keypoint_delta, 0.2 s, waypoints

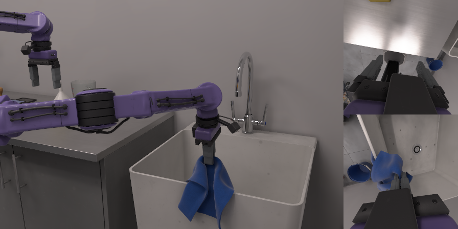R 112 436 998, 8 99 15, 43 -17 89, 7. L -464 239 1249, 0 100 0, 90 0 -43, 94. Camera 1362, 0 28 96, 100 1 0

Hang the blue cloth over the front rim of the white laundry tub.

R502508504498500497502498505 L500500500
